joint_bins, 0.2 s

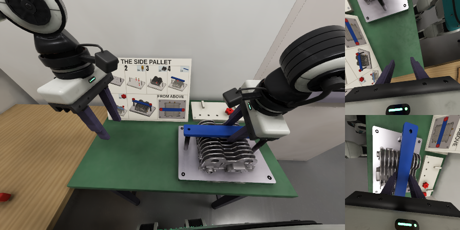R joints 125 57 -106 138 -83 84 -5, 360 -210 153, 27 -3 -96, 96 -10 27, 42. L joints 137 39 -119 115 124 -80 141, 376 161 194, 0 0 -100, -97 23 0, 57. Torso joints 330. Base. Head -4 46. Camera 151 -6 460, 69 -5 -72, -7 -100 0

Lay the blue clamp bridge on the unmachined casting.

126 129 127 130 125 127 129 63 128 128 128 128 128 128 128 113 128 128 128 128 128 128
